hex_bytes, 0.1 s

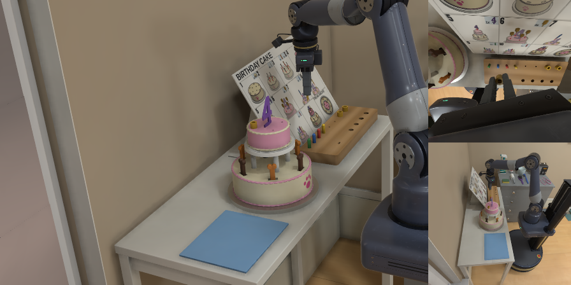R 194 704 1856, 0 100 1, 20 -1 98, 16. Base. Camera 1740, -4 41 91, 99 11 0

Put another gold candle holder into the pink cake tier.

8726FC79A8077E8814DE7800800800
